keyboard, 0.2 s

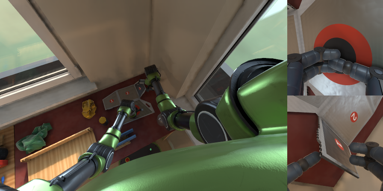R -3 867 524, -49 86 14, -83 -51 23, 44, tips 0 -31 130, 12 30 130, -12 30 131. L -81 966 366, 4 86 50, 20 49 -85, 0, tips 0 -1 124, 12 -1 128, -12 -3 126. Base. Camera 968, 0 89 46, 100 0 0

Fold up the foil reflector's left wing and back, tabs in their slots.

-
